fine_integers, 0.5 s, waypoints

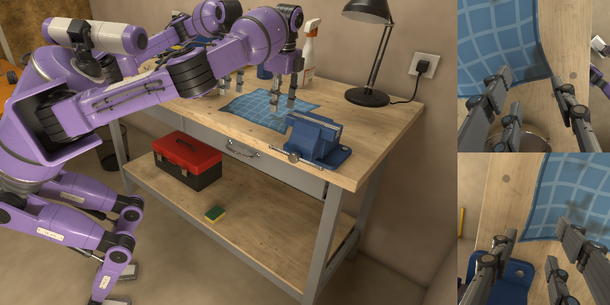R 726 -29 995, 0 0 -100, 65 76 0, 44. L 575 133 986, -1 -1 -100, -65 -76 2, 46. Camera 517 -917 1397, 5 83 -55, 100 -6 0
72595,-2936,99498,-10885,-29434,-9,4430,57510,13309,98638,29321,-10885,-128,4624

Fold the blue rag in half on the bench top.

72903,-2706,96731,-11142,-29360,-11,4426,58100,11814,96673,29378,-11118,45,4626
